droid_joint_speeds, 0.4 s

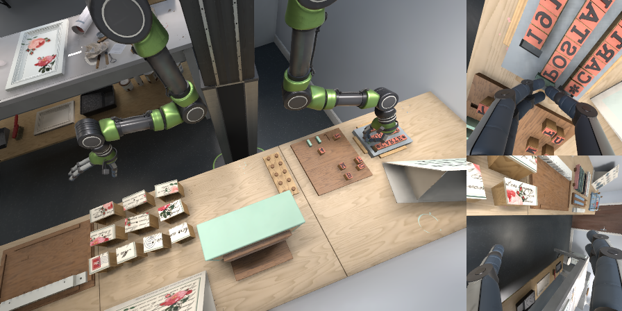R joints 70 -15 125 0 -100 0, 218 -595 1083, 26 -72 -65, 22 -61 76, 126, tips 0 -75 146, 12 74 147, -12 74 147. L joints 81 -4 90 29 -60 128, 186 607 906, -3 -3 -100, 79 61 -4, 0, tips 0 10 145, 12 -8 147, -12 -5 147. Torso joints 828. Base. Camera 611 -22 1799, -46 -2 -89, 15 98 -10

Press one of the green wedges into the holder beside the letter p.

[0.00, 0.00, 0.00, 0.00, 0.00, 0.00, 0.00, 0.000, 0.000, 0.000, 0.000, 0.000, 0.000, 0.000, 0.000, 0.000, 0.00, 0.00, -0.03, 0.01, 0.02, -0.02, 1.00, 0.000, -0.036, -0.020, 0.000, 0.027, -0.015, 0.000, 0.029, -0.015, 0.000, 0.000, 0.000, 0.000]
